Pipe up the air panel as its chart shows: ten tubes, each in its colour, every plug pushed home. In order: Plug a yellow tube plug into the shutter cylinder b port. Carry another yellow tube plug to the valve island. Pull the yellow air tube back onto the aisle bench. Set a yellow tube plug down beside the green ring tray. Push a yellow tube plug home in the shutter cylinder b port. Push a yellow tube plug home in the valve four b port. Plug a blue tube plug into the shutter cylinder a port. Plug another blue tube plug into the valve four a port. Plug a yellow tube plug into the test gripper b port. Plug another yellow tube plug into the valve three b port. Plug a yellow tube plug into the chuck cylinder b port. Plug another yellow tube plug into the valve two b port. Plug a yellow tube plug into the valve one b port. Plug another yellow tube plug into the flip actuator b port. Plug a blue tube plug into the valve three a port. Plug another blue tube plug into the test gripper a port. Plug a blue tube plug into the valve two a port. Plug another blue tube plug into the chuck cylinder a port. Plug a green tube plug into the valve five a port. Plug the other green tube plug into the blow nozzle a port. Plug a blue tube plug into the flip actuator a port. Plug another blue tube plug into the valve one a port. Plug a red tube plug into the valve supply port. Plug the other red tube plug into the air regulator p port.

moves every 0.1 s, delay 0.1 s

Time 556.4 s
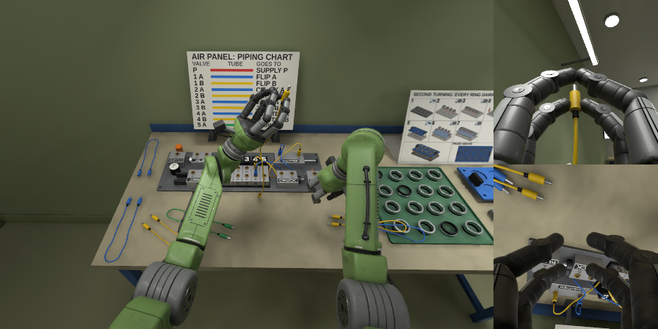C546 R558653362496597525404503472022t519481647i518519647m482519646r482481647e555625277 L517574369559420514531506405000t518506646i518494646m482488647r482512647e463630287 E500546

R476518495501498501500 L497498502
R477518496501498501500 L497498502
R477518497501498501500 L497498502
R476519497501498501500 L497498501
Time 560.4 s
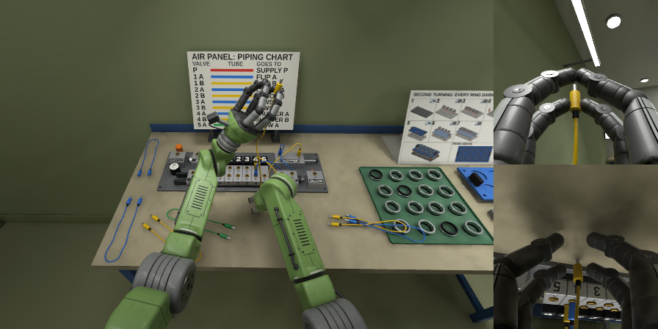C546 R516683375496589545403508475022t519481647i518519647m482519646r482481647e542638272 L513572374559420514531506405000t518506646i518494646m482488647r482512647e462628291 E500546

R496501510501500500500
R497500509
R498501507
R498500505
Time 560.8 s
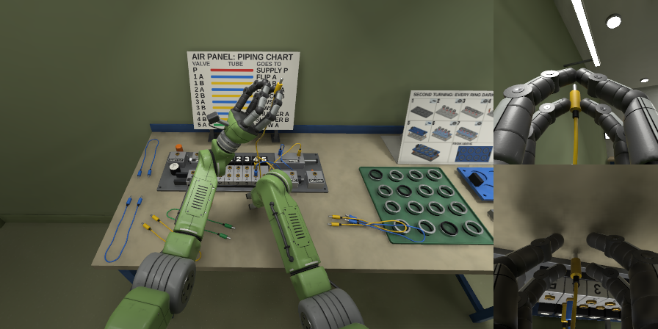C546 R514683380496589546403508476022t519481647i518519647m482519646r482481647e541637276 L513572374559420514531506405000t518506646i518494646m482488647r482512647e462628291 E500546

hold
R500499500
hold
hold
hold
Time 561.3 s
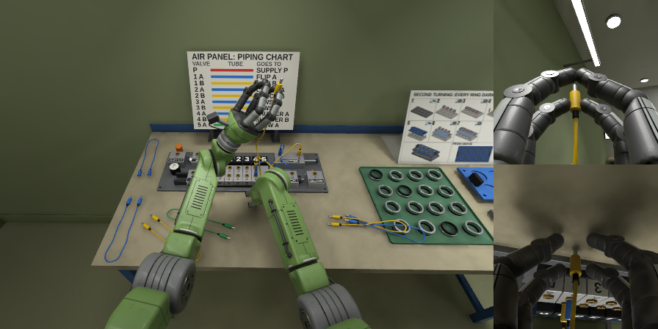C546 R514684382496588546403508476022t519481647i518519647m482519646r482481647e540637278 L513572374559420514531506405000t518506646i518494646m482488647r482512647e462628291 E500546

R501500498t500503500i500496500m500498500r500503500
Rt500505500i500494500m500495500r500505500
R501499499t500505500i500494500r500505500
Rt500505500i500494500m500495500r500505500
R500499499t500505500i500494500m500495500r500505500
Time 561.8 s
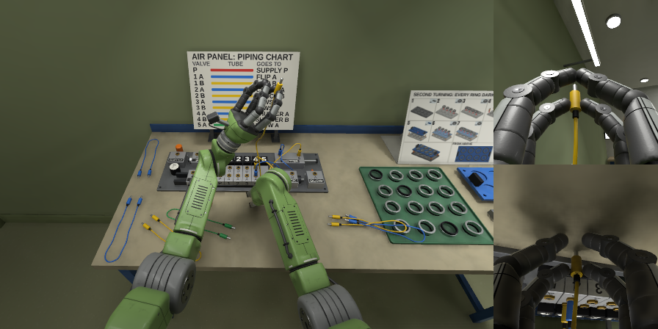C546 R514684382496588546403508476011t519486647i518513647m482514647r482486647e541637278 L513572374559420514531506405000t518506646i518494646m482488647r482512647e462628291 E500546

Rt500505500i500494500m500495500r500506500
Rt500505500i500494500m500500499r500501500
Rt500505500i500495499m500501499r500500499
Rt500501499i500497498m500495498r500506498
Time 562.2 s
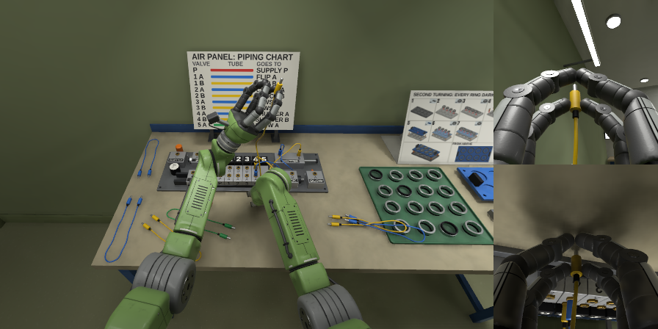C546 R514684381496588547403508476000t519492647i518507647m482514647r482487648e541637278 L513572374559420514531506405000t518506646i518494646m482488647r482512647e462628291 E500546

Rt500503497i500493496m500490497r500510496
Rt500503498r500510497
hold
hold
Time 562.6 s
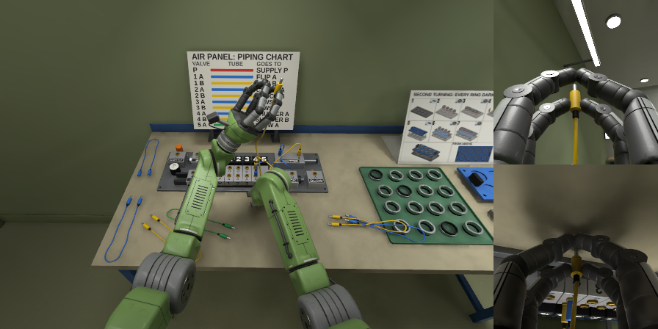C546 R514684381496588546403508476000t519493646i518505646m482513647r482488647e541637278 L513572374559420514531506405000t518506646i518494646m482488647r482512647e462628291 E500546

Rm500491497 L498501499500498503500
L496503500501496506500
L495504500501495509500
L494504501502494512500
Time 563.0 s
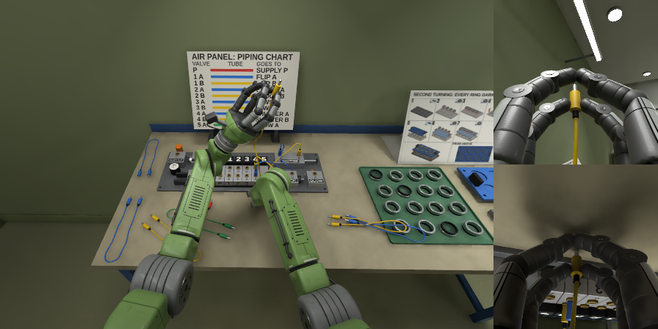C546 R514684381496588546403508476000t519493646i518505646m482513647r482488647e540637278 L512573374563424515534509406000t518506646i518494646m482488647r482512647e461628290 E500546

L492505501502493514500
L492506501502492514500
L492506502503492514500
L492507502504492515500
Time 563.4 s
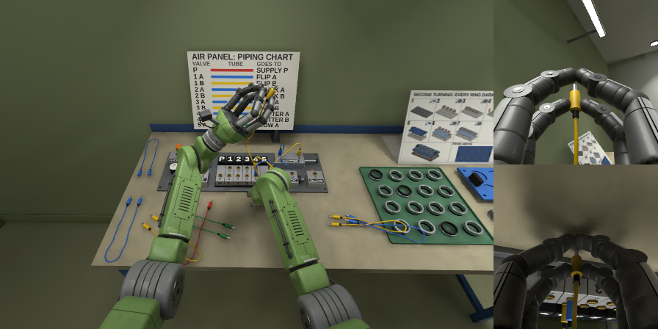C546 R514684381496588546403508476000t519493646i518505646m482513647r482488647e541637278 L510576375574437521541518410000t518506646i518494646m482488647r482512647e457629288 E500546

R500497499 L492507501504493515500
R500495499499501500500 L492507501504493514500
R500494498498502500500 L492506501504493514500
R499494498 L491507502505493515500
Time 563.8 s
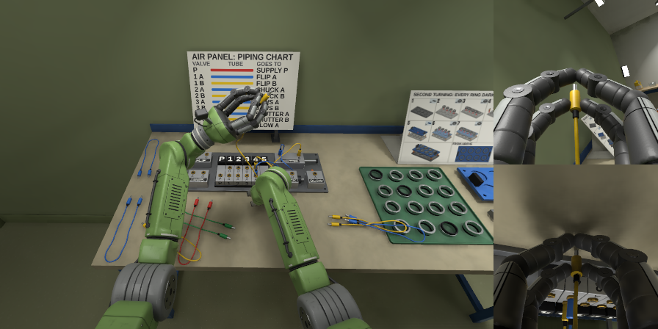C546 R514683381496589546403508477000t519493646i518505646m482513647r482488647e541636278 L508579376584452526545533417000t518506646i518494646m482488647r482512647e454628287 E500546

R499494498498501500500 L492507501505493515500
R499494499498501500500 L491507501506493514500
R499492499498502500500 L491508501506493514500
R498490499497503500500 L491509501507494514500
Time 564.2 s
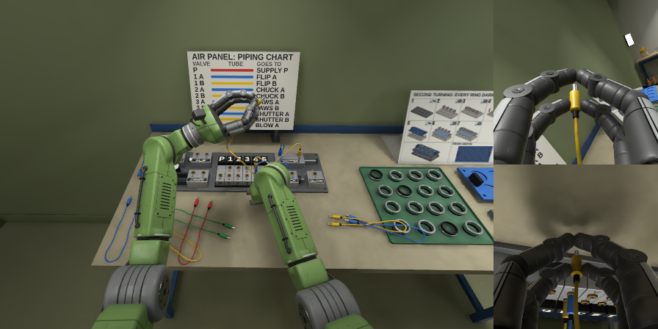C546 R514681381497590543403507478000t519493646i518505646m482513647r482488647e540635279 L505583378589467532544548424000t518506646i518494646m482488647r482512647e451627286 E500546

R498489499497503500500 L491508501507494514500
R498490498497503500500 L490508501507494513500
R498490498496503500500 L490509501508495513500
R498490498496503500500 L490509501509495513500
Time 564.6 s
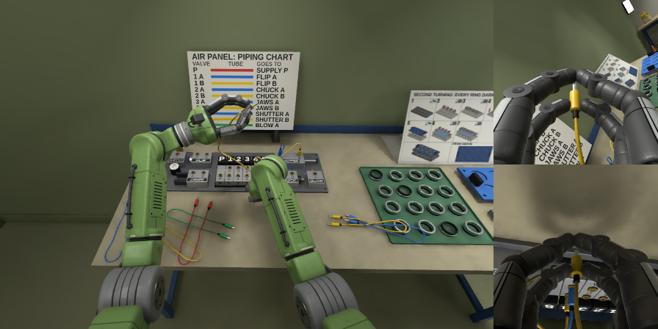C546 R513677380499592539402506482000t519493646i518505646m482513647r482488647e539632282 L501588379591481537540564434000t518506646i518494646m482488647r482512647e449627285 E500546

R498490498497503500500 L490509502509495513500
R497491498498504501500 L490510501509495513500
R497491499498504501500 L490509500509496514500
R497491500498504500500 L490509500509496514500
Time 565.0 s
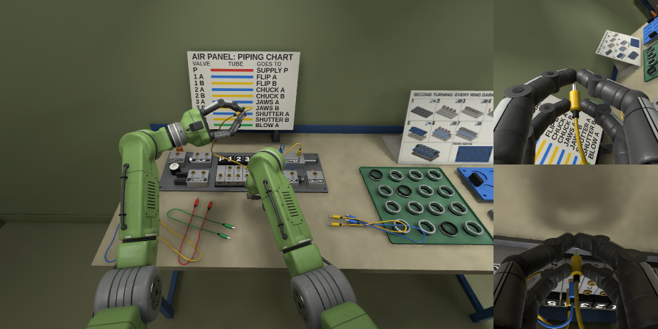C546 R512673380500594535401505487000t519493646i518505646m482513647r482488647e537630284 L497594380591493542531578446000t518506646i518494646m482488647r482512647e448627285 E500546

R497491500498504500500 L489509500510497513500
R497492499498504500500 L489511500510497513500
R497492499498504500500 L489511501510497513500
R496492499498504500500 L490511501510497513500
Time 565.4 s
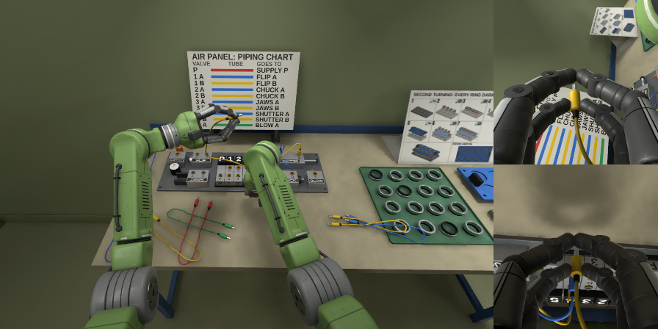C546 R510670380502595533400505493000t519493646i518505646m482513647r482488647e536627287 L492599381589504546517590459000t518506646i518494646m482488647r482512647e446627284 E500546

R496492499498504501500 L490510501510498513500
R497492499498504501500 L489510501509498514500
R497493499499504500500 L488510501509498514500
R497493499499504500500 L489510501509498513500
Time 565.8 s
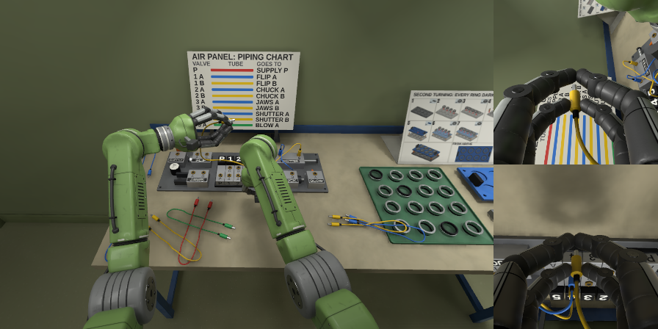C546 R509667380503595530400504498000t519493646i518505646m482513647r482488647e534624289 L487605382585515550500596473000t518506646i518494646m482488647r482512647e445628284 E500546

R496493499499505501500 L489511501509499514500
R496493499499505501500 L489510500509499514500
R497494499499504500500 L488510500509499514500
R497494499499504500500 L489511501508500515500
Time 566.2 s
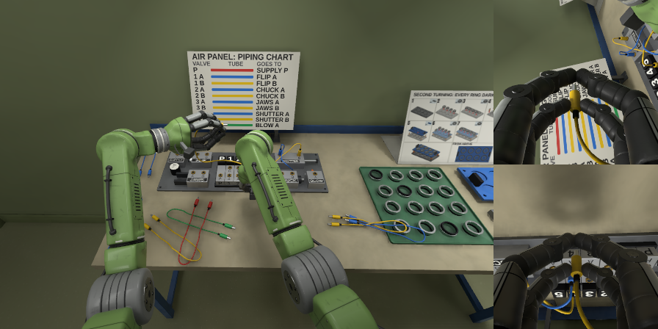C546 R507664380505596528400504506000t519493646i518505646m482513647r482488647e533621291 L481611383580525555479597487000t518506646i518494646m482488647r482512647e444629283 E500546

R497494499499505500500 L489510501508500515500
R497494500499505500500 L488511501508500515500
R497495499499504501500 L488511500507500515500
R496495499499504501500 L488510500506501515500
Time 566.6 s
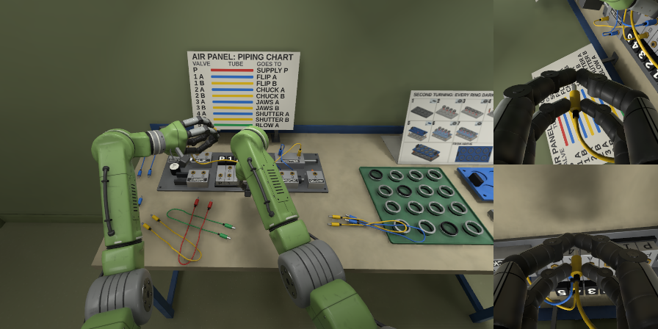C546 R506663380507596526401504512000t519493646i518505646m482513647r482488647e531619292 L476616385575534558461592497000t518506646i518494646m482488647r482512647e444629283 E500546

R497495500499504500500 L488510500506501516500
R497495500499505500500 L488511501505501516500
R497495499499505500500 L488510501504501516500
R496495499499504501500 L488510501504501516500t500497498m500509497r500490496
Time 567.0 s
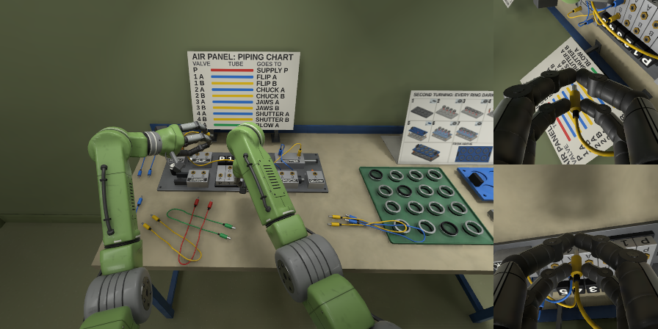C546 R504661381508597524402503518000t519493646i518505646m482513647r482488647e530617294 L469621385567545560441581505000t518507646i518494646m482488647r482512647e443629284 E500546

R496496499500504501500 L488510501503501517500
R497496499500505500500 L488511501502501517500
R497497499500505500500 L487510501502502516500
R497497500499504500500 L486511501501502516500
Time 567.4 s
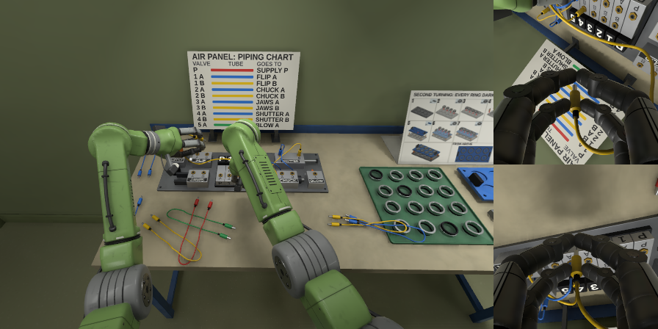C546 R502659381509597523403503525000t519493646i518505646m482513647r482488647e528615295 L463627387556557561424565509000t518507646i518494646m482488647r482512647e443628285 E500546

R496497500499504500500 L486511501500502517500
R496496500500505501500 L486511501499502517500i500505498
R497497499500505501500 L486511501498502517500
R498497499500504500500 L485511501498503517500
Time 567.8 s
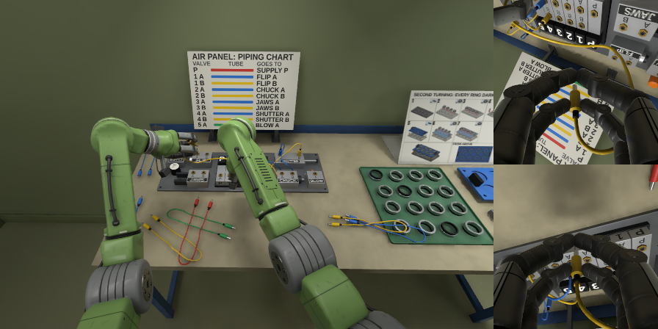C546 R500658381510597522405503531000t519493646i518505646m482513647r482488647e527613296 L455632388543569559412545512000t518507646i518494646m482488647r482512647e443627287 E500546

R497498499500504500500 L485511502497503516500
R497498500500504500500 L485512502496503516500
R497498500500504500500 L485512502495503515500
R497498499500504501500 L485513502494504515500
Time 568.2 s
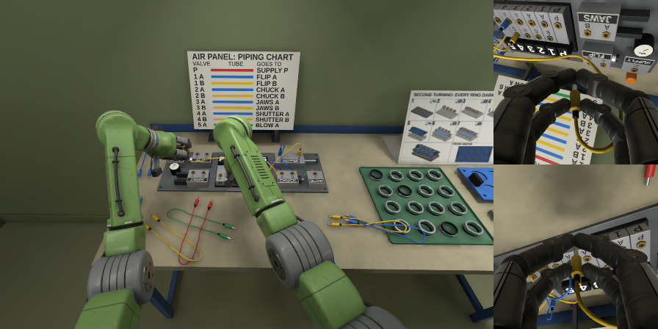C546 R499658381512597520407503536000t519493646i518505646m482513647r482488647e525611297 L448637389528580553404524515000t518507646i518494646m482488647r482512647e443624291 E500546

R498498499500503501500 L484513502493504515500
R499498499500502500500 L484512502492505514500
R499499499500502500500 L485511502492505512500
R499499499500502500500 L487511501492504510500
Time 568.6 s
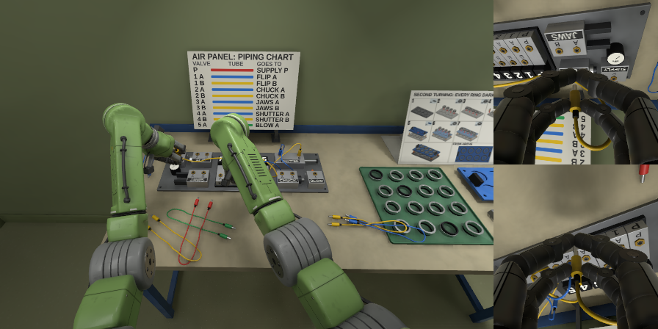C546 R497657381512597520408503540000t519493646i518505646m482513647r482488647e524610298 L440642390515589543402507520000t518507646i518494646m482488647r482512647e443621296 E500546

R499499499500502500500 L489508500493503508500
R500499499500502500500 L492505500495503506500
R500499499
L500500499
